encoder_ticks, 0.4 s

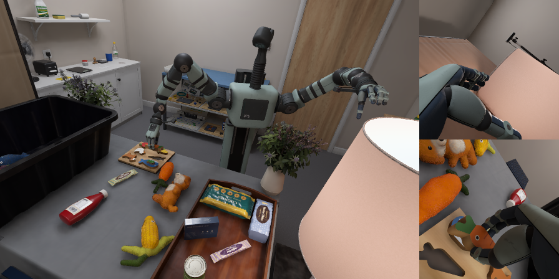R joints 153 34 -79 123 -52 5 -52, 264 -540 114, 0 0 -100, 95 -31 1, 25, tips 13 20 104, 20 59 105, 6 57 105, -8 36 47. L joints 155 41 41 87 10 -4 -47, 637 198 539, 69 -30 -66, -61 25 -75, 81, tips 13 10 103, 18 -89 104, 3 -89 105, -11 -90 102. Torso joints 644. Base. Camera 1247 -355 758, -86 9 -51, 5 99 9
3786,2440,1146,3442,1455,2103,1458,25,13,20,104,20,59,105,6,57,105,-8,36,47,3816,2514,2509,3039,2165,2007,1514,81,13,10,103,18,-89,104,3,-89,105,-11,-90,102,644,0,0,2048

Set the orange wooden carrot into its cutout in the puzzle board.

3716,2589,1162,3404,1389,2142,1315,10,14,33,101,19,51,104,5,51,103,-8,35,48,3816,2515,2509,3038,2165,2007,1513,81,13,10,103,18,-89,104,3,-89,105,-11,-90,102,644,0,0,2048
